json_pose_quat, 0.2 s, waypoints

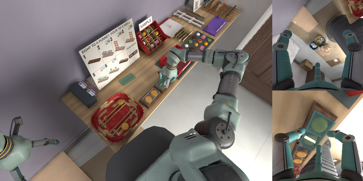R 415 -460 52, -2 -1 -100, -98 -17 2, 64, tips 0 -47 147, 29 22 146, -30 22 145. L 378 303 294, 0 0 -100, 0 -100 0, 142, tips 0 82 147, 71 -41 147, -71 -41 147. Base. Camera 109 100 873, 38 -37 -85, -63 -77 5
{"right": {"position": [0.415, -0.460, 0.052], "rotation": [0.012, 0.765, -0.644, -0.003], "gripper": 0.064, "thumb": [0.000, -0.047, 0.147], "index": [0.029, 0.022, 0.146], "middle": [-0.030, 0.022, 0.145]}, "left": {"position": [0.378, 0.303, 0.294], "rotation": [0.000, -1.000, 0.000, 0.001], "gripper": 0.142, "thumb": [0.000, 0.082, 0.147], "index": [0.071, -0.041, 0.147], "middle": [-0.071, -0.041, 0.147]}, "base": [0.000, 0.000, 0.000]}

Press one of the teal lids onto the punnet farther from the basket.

{"right": {"position": [0.414, -0.460, 0.048], "rotation": [0.013, 0.765, -0.644, -0.004], "gripper": 0.052, "thumb": [0.000, -0.039, 0.146], "index": [0.029, 0.017, 0.146], "middle": [-0.031, 0.018, 0.146]}, "left": {"rotation": [0.000, -1.000, 0.000, 0.000]}}
